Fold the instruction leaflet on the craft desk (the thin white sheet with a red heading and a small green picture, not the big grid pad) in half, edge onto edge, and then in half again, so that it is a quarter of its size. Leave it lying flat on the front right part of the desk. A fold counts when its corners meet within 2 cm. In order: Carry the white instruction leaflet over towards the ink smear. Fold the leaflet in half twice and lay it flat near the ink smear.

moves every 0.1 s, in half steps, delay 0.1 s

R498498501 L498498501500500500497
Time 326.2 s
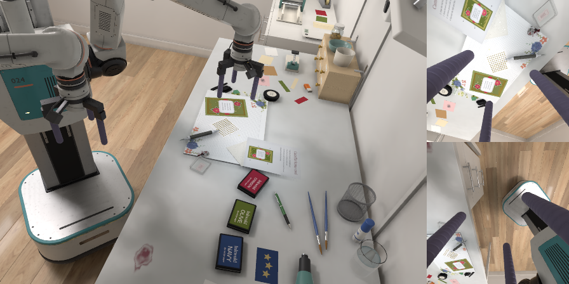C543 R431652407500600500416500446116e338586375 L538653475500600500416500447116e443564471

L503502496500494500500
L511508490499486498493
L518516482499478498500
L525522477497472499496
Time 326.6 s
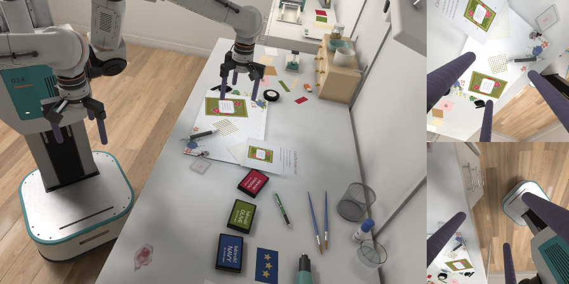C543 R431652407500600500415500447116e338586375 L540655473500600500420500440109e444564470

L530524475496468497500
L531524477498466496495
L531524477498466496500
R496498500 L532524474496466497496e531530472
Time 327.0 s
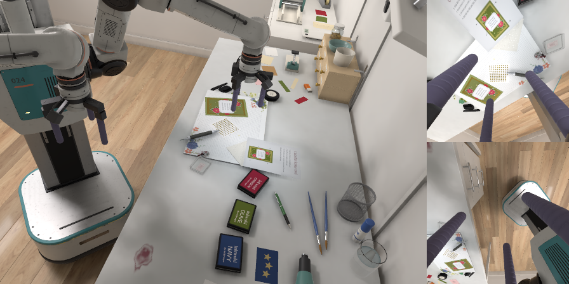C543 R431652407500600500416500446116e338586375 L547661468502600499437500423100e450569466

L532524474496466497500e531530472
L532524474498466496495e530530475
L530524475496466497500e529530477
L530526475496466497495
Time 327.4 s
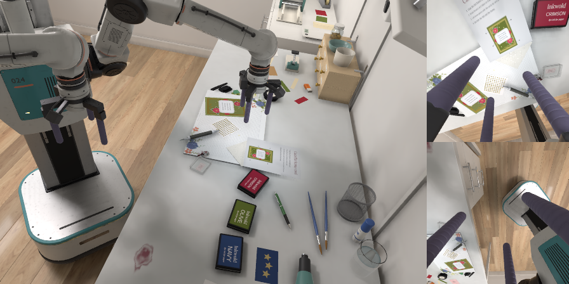C543 R431652406500600500416500447116e338586375 L555667462504600498459499409091e457575460

L532526474498466496500
L530524475498466496496
L530524475496466497500
L533524476496466497495
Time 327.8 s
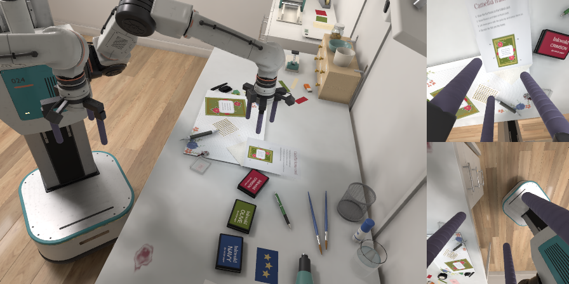C543 R431652406500600500416500447116e337586375 L562673456506600497485498401082e463581456

L533526476496466497500
L531524477498466496496
L531524477498466496500e525540479
L530524475496468497497e526542481
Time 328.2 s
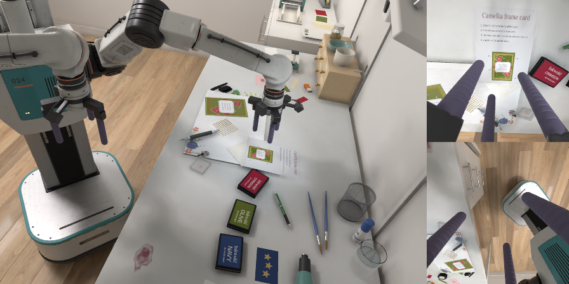C543 R431652407500600500416500447116e337586375 L570679450508600498511497401073e469588453

L527522478496470497500
L523518483498474496500
L515510489499484498500
hold
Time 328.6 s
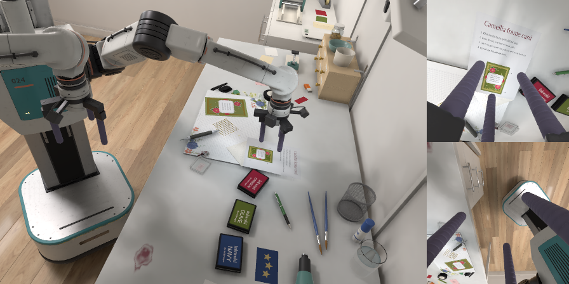C543 R431652406500600500416500447116e337586375 L576685446510599498532495405070e473595450

L497496499499498498500
L497496499
L498496501500500500500
L507500501500500496500
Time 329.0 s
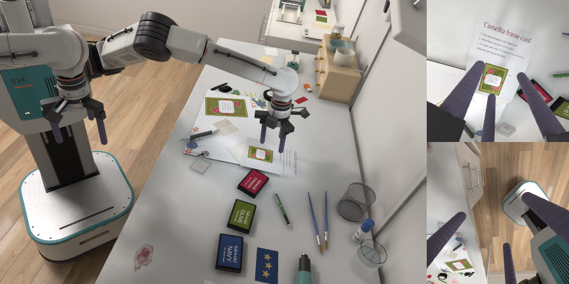C543 R431652407500600500416500447116e337586375 L576685445511599498534495406070e474596450

L521506497498500487500
L534510493496500482500
L543512493495502476500
L550514494495500471500
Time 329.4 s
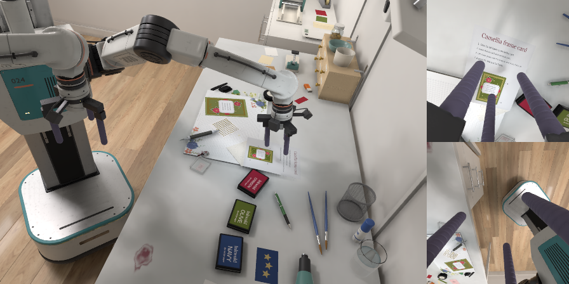C543 R431652406500600500416500447116e337586375 L582687444520598496533490406070e474598449

L553514490495500471500
L551518491494500474500e508530483
L546526494496500478500e513534485
L533530495498500486500
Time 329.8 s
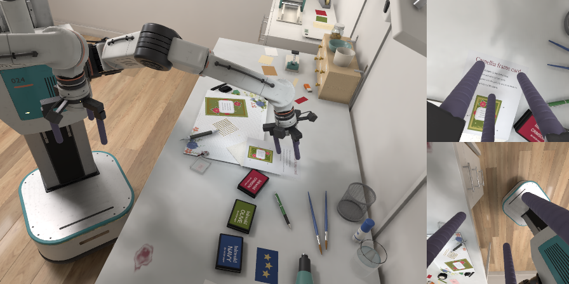C543 R431652407500600500416500447116e337586375 L594691442539592493530480407070e475602446

L522528496498500492500
L512522497
L502518499
L498512501
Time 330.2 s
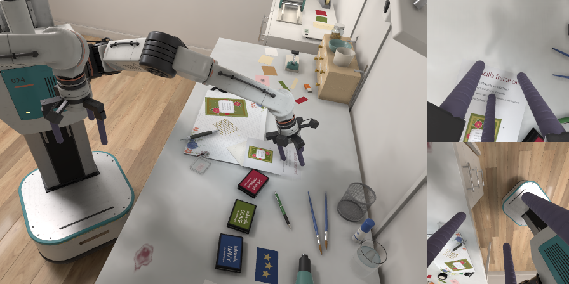C543 R431652407500600500416500447116e337586375 L599698442543590492529478407070e478607446

L496506502
L506504499
L519504498
L533504495
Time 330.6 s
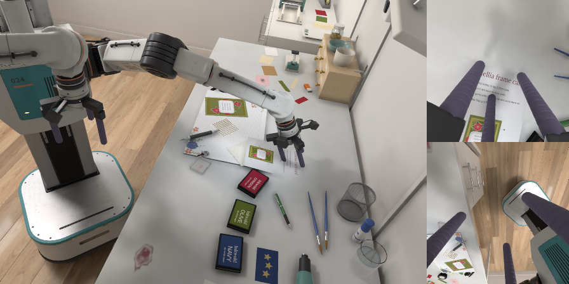C543 R430652407500600500415500447116e337586375 L600699441543590492529478407070e479608446

L545504492
L553504490
L556504491
L550502494
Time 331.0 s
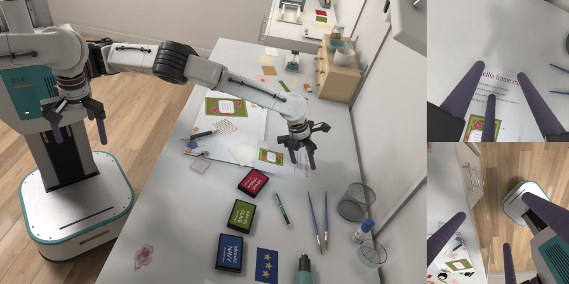C543 R431652406500600500415500447116e338586375 L610699439543590492529478407070e487614450

L540502496
L526498499
L511490499
L502476499
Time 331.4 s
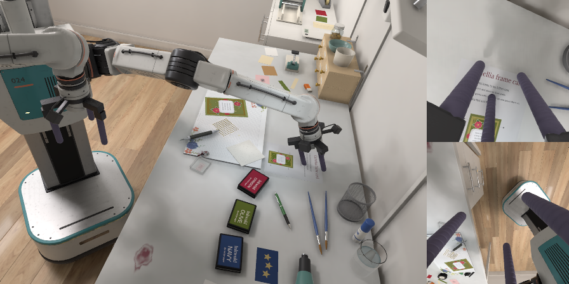C543 R431652407500600500416500447116e337586375 L618699438543590492529478407070e494622455

L498460501499500498504e501496502
L492464502497498504500
L485484505494494510510
L482494509490490516500
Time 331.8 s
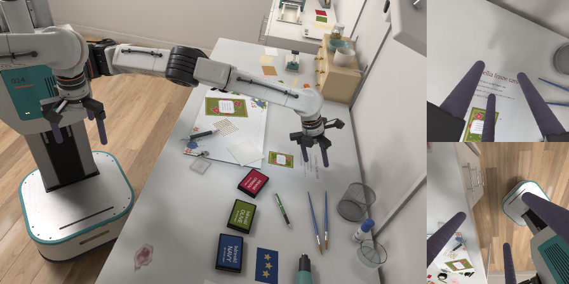C543 R430652406500600500416500447116e337586375 L618693438541591491531477408070e494620456

L477496507485488520517
L472494507482488522500
L470492507481486525507
L470492507481486525500
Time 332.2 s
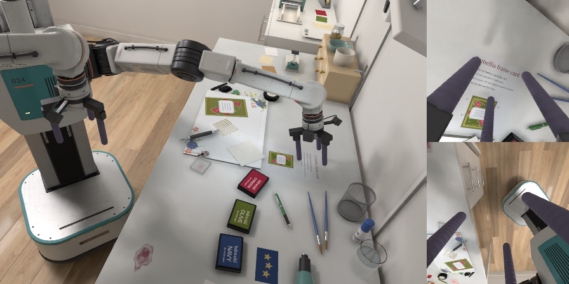C543 R431652407500600500416500447116e337586375 L613693440528595484543473414092e497619462

L471494509482486524507
L470494507482484526500
L472494507482484526507
L471496509481486525500
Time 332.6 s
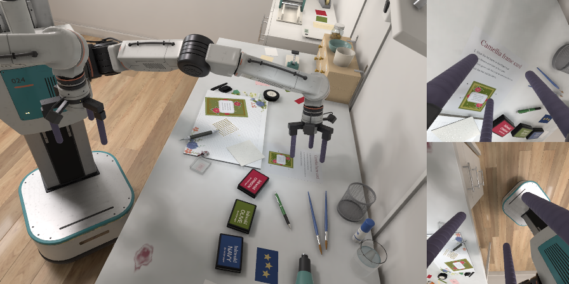C543 R431652406500600500416500447116e337586375 L607692441512596473558471424105e502618471

L470496507481486525505
L469496506482486524500
L472496507484488523504
L476496505485490520500
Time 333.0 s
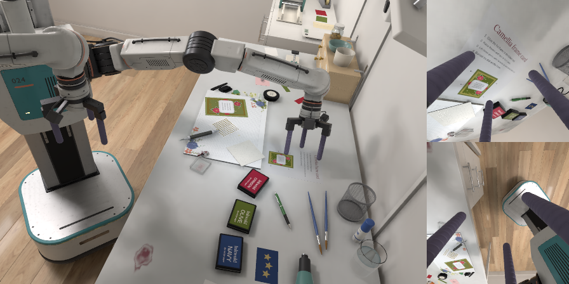C543 R431652407500600500416500447116e337586375 L602692442498592461571474435116e505619479

L482496504487492515500
L486494502494494510500
hold
L496496500498500501500
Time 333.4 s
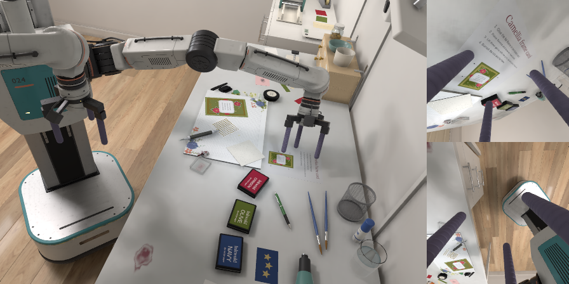C543 R431652407500600500416500447116e337586375 L599691443492589454577477441116e507620484

L496498502
hold
L494504501
L494516501e501516488
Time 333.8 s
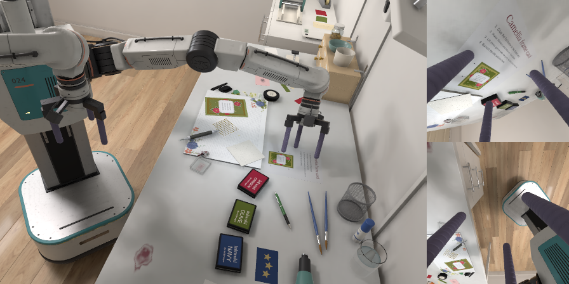C543 R431652407500600500416500447116e337586375 L599692443491588454577477441116e507621484

L494520501
L493518499500502500500
L494516501
L496514502
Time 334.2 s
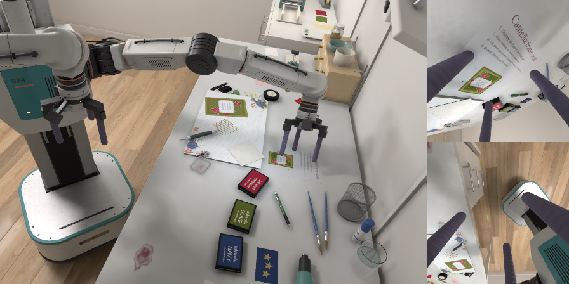C543 R431652406500600500415500447116e337586375 L598696443491588454577477440116e507622482

L496512502
L496512500
hold
L496512502500500500493
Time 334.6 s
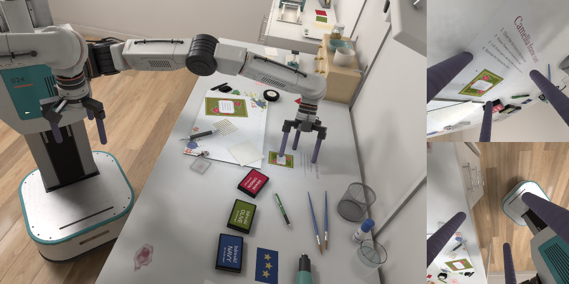C543 R430652407500600500416500447116e337586375 L599697443491588454577477440116e508623482

hold
L497514504500500500490
L498514505498500501490
L498512505498500501490
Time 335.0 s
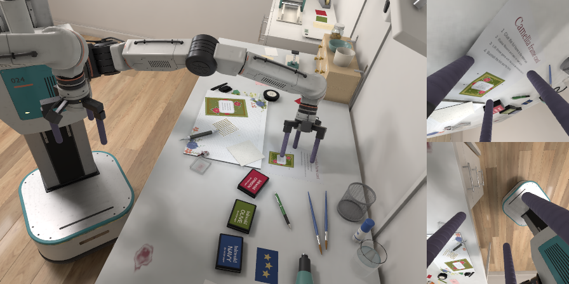C543 R430652407500600500415500447116e338586375 L598698443491589455577477440105e508624482

L498514505500500500490
L497512504500500500490
L496514506
L498512505497500499493
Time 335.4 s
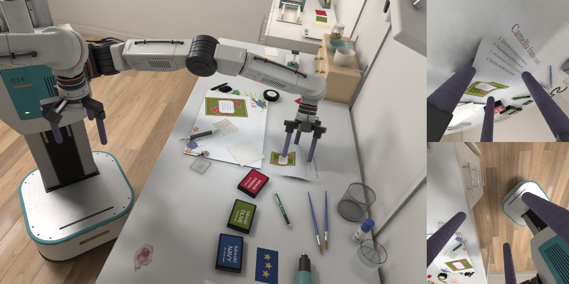C543 R430652407500600500415500447116e338586375 L599698444491589455576477440087e508624483

L499512507
L498512505
L498514505
hold
hold
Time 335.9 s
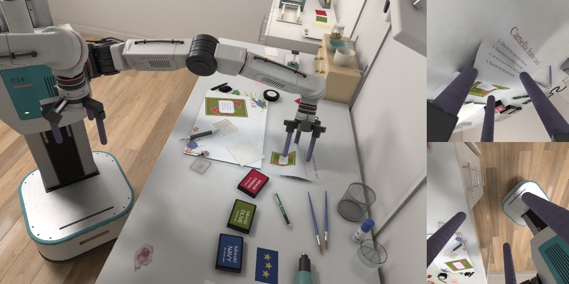C543 R430652406500600500415500447116e338586375 L599698444491588454577476440080e508624483

L498500505500500500504
L497484504502500499530
L496462491
L491448476499500498516
L487460458
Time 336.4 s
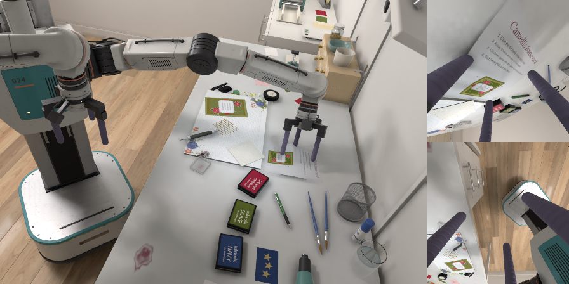C543 R431652407500600500416500446116e338586375 L599695444491588454577477440110e507622483

L484482439
L485496430
L484500434500500500503
L485506450
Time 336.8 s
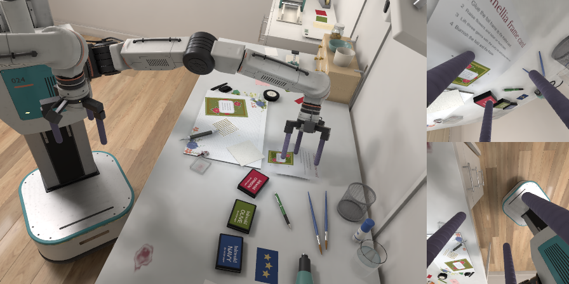C543 R431652406500600500415500447116e337586375 L596690432491588454577476440113e505620478

L488514466
L492520484
L496524495
L496522502
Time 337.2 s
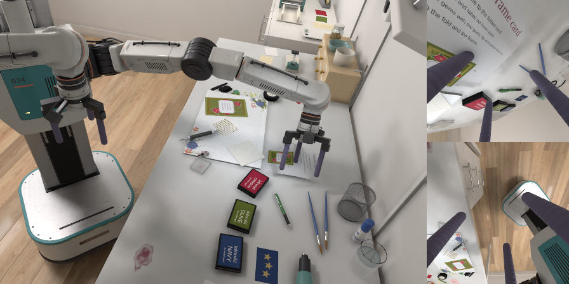C543 R431652407500600500416500447116e337586375 L595694424491588454577477440116e505623474

L496518502
L496512502
L496510502
hold
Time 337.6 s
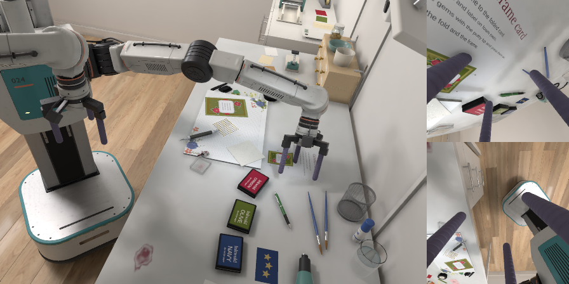C543 R430651407500600500416500447116e337586375 L595697424491588454577476440116e505625474

L496510502500500500493
hold
L497512504500500500490
L498512505498500501490
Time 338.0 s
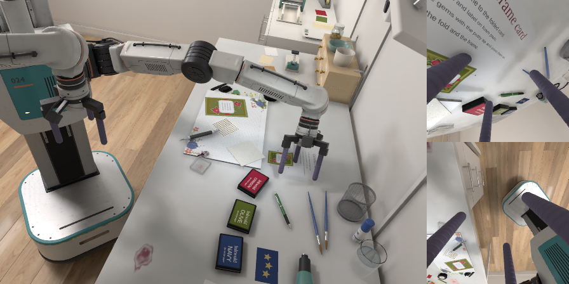C543 R430652407500600500415500447116e337586375 L595697424491589454576477440111e505625474

L498510505498500501490
L496512506e497510493
L496510506500500500490
L496512506
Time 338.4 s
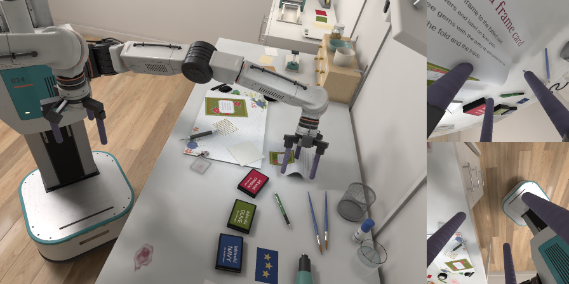C543 R431652407500600500415500447116e338586375 L595698424491588454576476440096e505626474

L498510505500500500494
L499512507
L499510507
hold
